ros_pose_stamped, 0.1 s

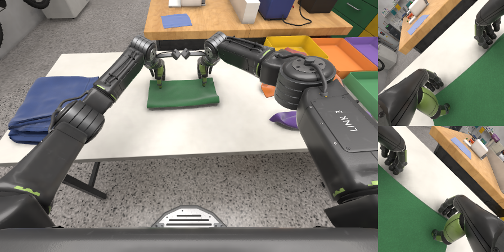R 693 -62 24, -9 -2 -100, 98 16 -9, 46, tips 15 16 124, 21 77 125, 4 77 125, -13 78 122, -28 79 110. L 680 126 24, -9 0 -100, -100 3 9, 46, tips 15 -16 124, 21 -77 125, 4 -77 125, -12 -78 121, -27 -80 109. Base. Head 0 55. Camera 97 0 507, 57 0 -82, 0 -100 0
right_pose: {position: {x: 0.6930, y: -0.0620, z: 0.0242}, orientation: {x: -0.646, y: -0.762, z: 0.035, w: 0.028}}
right_gripper: {position: 0.0459}
right_thumb: {thumb_x: 0.0149, thumb_y: 0.0161, thumb_z: 0.1245}
right_index: {index_x: 0.0209, index_y: 0.0770, index_z: 0.1253}
right_middle: {middle_x: 0.0041, middle_y: 0.0772, middle_z: 0.1255}
right_ring: {ring_x: -0.0128, ring_y: 0.0780, ring_z: 0.1219}
right_little: {little_x: -0.0277, little_y: 0.0793, little_z: 0.1096}
left_pose: {position: {x: 0.6796, y: 0.1259, z: 0.0238}, orientation: {x: 0.695, y: -0.718, z: -0.029, w: 0.031}}
left_gripper: {position: 0.0457}
left_thumb: {thumb_x: 0.0147, thumb_y: -0.0165, thumb_z: 0.1241}
left_index: {index_x: 0.0208, index_y: -0.0771, index_z: 0.1251}
left_middle: {middle_x: 0.0041, middle_y: -0.0772, middle_z: 0.1252}
left_ring: {ring_x: -0.0125, ring_y: -0.0776, ring_z: 0.1214}
left_little: {little_x: -0.0274, little_y: -0.0796, little_z: 0.1094}
base: {forward: 0.0000, left: 0.0000, turn_left: 0.000}
head: {pan: -0.001, tilt: 0.960}

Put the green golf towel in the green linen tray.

right_pose: {position: {x: 0.6927, y: -0.0616, z: 0.0223}, orientation: {x: -0.646, y: -0.762, z: 0.035, w: 0.028}}
right_gripper: {position: 0.0460}
right_thumb: {thumb_x: 0.0149, thumb_y: 0.0160, thumb_z: 0.1244}
right_index: {index_x: 0.0208, index_y: 0.0771, index_z: 0.1253}
right_middle: {middle_x: 0.0042, middle_y: 0.0777, middle_z: 0.1254}
right_ring: {ring_x: -0.0128, ring_y: 0.0782, ring_z: 0.1219}
right_little: {little_x: -0.0276, little_y: 0.0795, little_z: 0.1095}
left_pose: {position: {x: 0.6798, y: 0.1261, z: 0.0214}, orientation: {x: 0.695, y: -0.718, z: -0.030, w: 0.031}}
left_gripper: {position: 0.0459}
left_thumb: {thumb_x: 0.0147, thumb_y: -0.0162, thumb_z: 0.1241}
left_index: {index_x: 0.0208, index_y: -0.0771, index_z: 0.1250}
left_middle: {middle_x: 0.0041, middle_y: -0.0773, middle_z: 0.1251}
left_ring: {ring_x: -0.0125, ring_y: -0.0778, ring_z: 0.1214}
left_little: {little_x: -0.0271, little_y: -0.0795, little_z: 0.1093}
base: {forward: 0.0002, left: 0.0000, turn_left: 0.000}
